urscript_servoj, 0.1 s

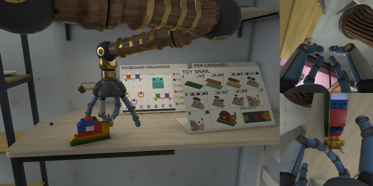R joints 58 88 -104 127 80 -80 81, 529 -234 77, 0 0 -100, 98 -20 0, 10, tips 0 -15 161, 116 0 176, 0 14 161, -117 0 177. L joints 95 90 -70 140 -74 102 -44, 386 428 295, 0 0 -100, 0 -100 0, 30, tips 0 25 178, 25 0 178, 0 -25 178, -25 0 178. Torso joints 384. Camera -227 -487 374, 96 17 -23, 17 -99 -2
servoj([1.0173, 1.5441, -1.8143, 2.2194, 1.3982, -1.3966, 1.4177]) # right
rq_move(242) # right
set_thumb([0.000, -0.015, 0.161]) # right
set_index([0.116, 0.000, 0.176]) # right
set_middle([0.000, 0.014, 0.161]) # right
set_ring([-0.117, 0.000, 0.177]) # right
servoj([1.6641, 1.5788, -1.2213, 2.4456, -1.2988, 1.7855, -0.7634]) # left
rq_move(216) # left
set_thumb([0.000, 0.025, 0.178]) # left
set_index([0.025, 0.000, 0.178]) # left
set_middle([0.000, -0.025, 0.178]) # left
set_ring([-0.025, 0.000, 0.178]) # left
set_torso([0.384])

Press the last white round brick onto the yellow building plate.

servoj([1.0171, 1.5411, -1.8181, 2.2179, 1.3945, -1.3948, 1.4171]) # right
rq_move(255) # right
set_thumb([0.000, -0.008, 0.157]) # right
set_index([0.115, 0.000, 0.177]) # right
set_middle([0.000, 0.003, 0.154]) # right
servoj([1.6630, 1.5793, -1.2211, 2.4446, -1.2984, 1.7856, -0.7631]) # left
set_ring([-0.025, 0.000, 0.179]) # left
